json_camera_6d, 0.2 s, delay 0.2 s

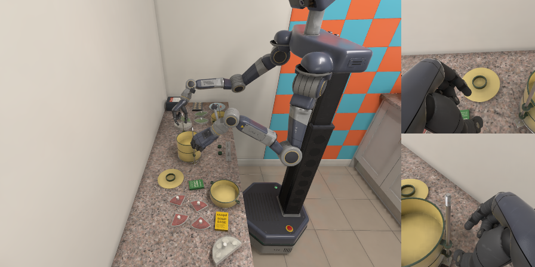R -116 -68 1295, 21 96 16, -92 25 -30, 20, tips 15 23 124, 15 71 126, 6 44 74, -10 40 66, -21 39 59. L -7 59 1043, -14 53 84, 92 -26 31, 20, tips 15 -22 124, 15 -72 125, 6 -43 75, -10 -40 66, -21 -39 60. Base. Camera 872, -3 -81 -58
{"right": {"position": [-0.116, -0.068, 1.295], "rotation": [0.330, 0.087, -0.940, -0.920, 0.253, -0.299], "gripper": 0.020, "thumb": [0.015, 0.023, 0.124], "index": [0.015, 0.071, 0.126], "middle": [0.006, 0.044, 0.074], "ring": [-0.010, 0.040, 0.066], "little": [-0.021, 0.039, 0.059]}, "left": {"position": [-0.007, 0.059, 1.043], "rotation": [-0.379, -0.809, 0.449, 0.915, -0.256, 0.311], "gripper": 0.020, "thumb": [0.015, -0.022, 0.124], "index": [0.015, -0.072, 0.125], "middle": [0.006, -0.043, 0.075], "ring": [-0.010, -0.040, 0.066], "little": [-0.021, -0.039, 0.060]}, "base": [0.000, 0.000, 0.000]}

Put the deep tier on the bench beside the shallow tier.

{"right": {"position": [-0.111, -0.045, 1.298], "rotation": [0.329, 0.088, -0.940, -0.921, 0.252, -0.299], "gripper": 0.019, "thumb": [0.015, 0.023, 0.124], "index": [0.015, 0.070, 0.126], "middle": [0.006, 0.044, 0.074], "ring": [-0.010, 0.040, 0.066], "little": [-0.021, 0.039, 0.059]}, "left": {"position": [-0.026, 0.041, 1.107], "rotation": [-0.356, -0.846, 0.396, 0.921, -0.246, 0.303], "gripper": 0.020, "thumb": [0.014, -0.023, 0.124], "index": [0.015, -0.072, 0.125], "middle": [0.006, -0.043, 0.075], "ring": [-0.010, -0.040, 0.066], "little": [-0.021, -0.039, 0.060]}, "base": [0.000, 0.000, 0.000]}
